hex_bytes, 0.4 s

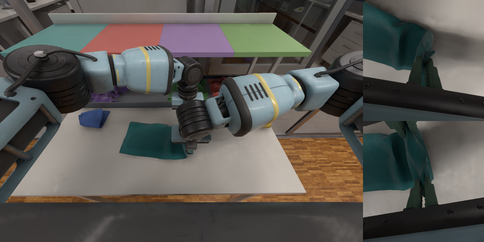R 27 421 239, 0 95 30, 100 0 0, 7. L 21 421 339, 0 99 -13, 100 0 0, 9. Base. Head 0 52. Camera 1333, 0 78 62, 100 0 0

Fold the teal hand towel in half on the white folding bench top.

75B9DDA0B800800800F638469E3A25800800800F54800800800800800
